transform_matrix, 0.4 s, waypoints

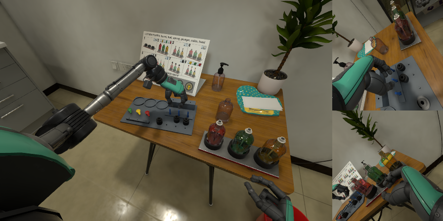R 376 -101 818, 53 84 -14, 84 -54 0, 15, tips 15 32 124, 23 61 125, 6 62 125, -10 40 66, -22 39 60. L 577 243 845, 1 -2 -100, -33 94 -2, 18, tips 15 -30 124, 24 -63 125, 6 -64 125, -10 -40 66, -21 -39 60. Base. Head 27 39. Camera 128 39 1303, 61 35 -71, 45 -89 -5
right matrix: 0.076 0.845 0.530 0.376 0.121 -0.535 0.836 -0.101 0.990 0.000 -0.143 0.818; gripper: 0.015; thumb: 0.015 0.032 0.124; index: 0.023 0.061 0.125; middle: 0.006 0.062 0.125; ring: -0.010 0.040 0.066; little: -0.022 0.039 0.060
left matrix: -0.943 -0.332 0.006 0.577 -0.332 0.943 -0.020 0.243 0.001 -0.020 -1.000 0.845; gripper: 0.018; thumb: 0.015 -0.030 0.124; index: 0.024 -0.063 0.125; middle: 0.006 -0.064 0.125; ring: -0.010 -0.040 0.066; little: -0.021 -0.039 0.060
base: 0.000 0.000 0.000
head: 0.470 0.679

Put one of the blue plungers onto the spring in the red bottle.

right matrix: 0.076 0.845 0.530 0.376 0.121 -0.535 0.836 -0.100 0.990 0.000 -0.143 0.818; thumb: 0.015 0.031 0.124; ring: -0.010 0.041 0.066; little: -0.021 0.039 0.060
left matrix: -0.934 -0.356 0.010 0.582 -0.356 0.934 -0.008 0.278 -0.007 -0.011 -1.000 0.823; gripper: 0.019; index: 0.023 -0.064 0.125; ring: -0.010 -0.040 0.065
